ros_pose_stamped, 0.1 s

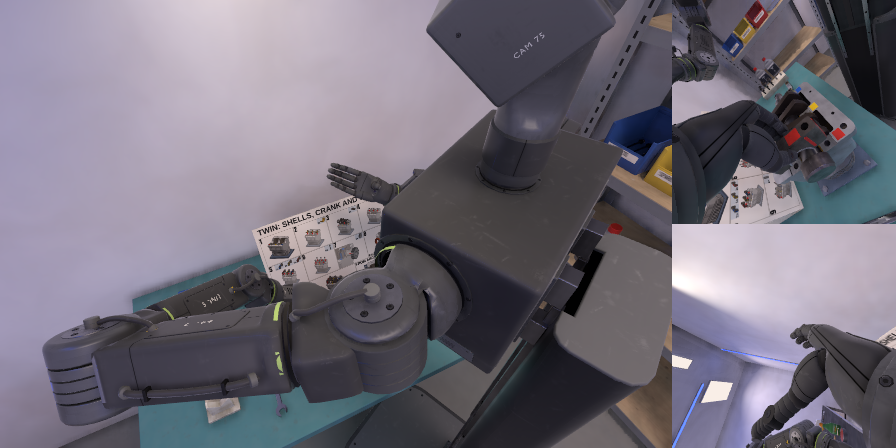R 389 -133 466, 3 74 67, 100 2 -6, 81, tips 12 -25 95, 18 104 95, 4 104 96, -11 104 93, -24 100 76. L 335 117 237, 1 -1 -100, 42 91 -1, 14, tips 12 -26 104, 18 -53 105, 3 -53 105, -10 -53 102, -23 -52 92. Base. Camera -23 361 976, 48 -50 -72, -75 -66 -4
right_pose: {position: {x: 0.3886, y: -0.1329, z: 0.4660}, orientation: {x: -0.305, y: -0.270, z: -0.632, w: 0.660}}
right_gripper: {position: 0.0806}
right_thumb: {thumb_x: 0.0123, thumb_y: -0.0255, thumb_z: 0.0947}
right_index: {index_x: 0.0177, index_y: 0.1037, index_z: 0.0950}
right_middle: {middle_x: 0.0036, middle_y: 0.1042, middle_z: 0.0960}
right_ring: {ring_x: -0.0106, ring_y: 0.1043, ring_z: 0.0926}
right_little: {little_x: -0.0241, little_y: 0.0995, little_z: 0.0764}
left_pose: {position: {x: 0.3352, y: 0.1170, z: 0.2366}, orientation: {x: 0.214, y: 0.977, z: -0.005, w: 0.005}}
left_gripper: {position: 0.0142}
left_thumb: {thumb_x: 0.0122, thumb_y: -0.0263, thumb_z: 0.1039}
left_index: {index_x: 0.0177, index_y: -0.0531, index_z: 0.1053}
left_middle: {middle_x: 0.0030, middle_y: -0.0531, middle_z: 0.1046}
left_ring: {ring_x: -0.0101, ring_y: -0.0532, ring_z: 0.1019}
left_little: {little_x: -0.0234, little_y: -0.0519, little_z: 0.0921}
base: {forward: 0.0000, left: 0.0000, turn_left: 0.000}

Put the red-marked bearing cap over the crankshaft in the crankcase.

right_pose: {position: {x: 0.3886, y: -0.1330, z: 0.4660}, orientation: {x: -0.305, y: -0.270, z: -0.632, w: 0.660}}
right_thumb: {thumb_x: 0.0121, thumb_y: -0.0259, thumb_z: 0.0946}
right_index: {index_x: 0.0178, index_y: 0.1037, index_z: 0.0946}
right_middle: {middle_x: 0.0036, middle_y: 0.1040, middle_z: 0.0963}
right_ring: {ring_x: -0.0107, ring_y: 0.1044, ring_z: 0.0927}
right_little: {little_x: -0.0245, little_y: 0.1007, little_z: 0.0751}
left_pose: {position: {x: 0.3350, y: 0.1170, z: 0.2311}, orientation: {x: 0.214, y: 0.977, z: -0.005, w: 0.006}}
left_gripper: {position: 0.0000}
left_thumb: {thumb_x: 0.0149, thumb_y: -0.0543, thumb_z: 0.0909}
left_index: {index_x: 0.0173, index_y: -0.0351, index_z: 0.0980}
left_middle: {middle_x: 0.0036, middle_y: -0.0457, middle_z: 0.1017}
left_ring: {ring_x: -0.0100, ring_y: -0.0520, ring_z: 0.1016}
left_little: {little_x: -0.0225, little_y: -0.0505, little_z: 0.0918}
base: {forward: 0.0000, left: -0.0001, turn_left: 0.000}
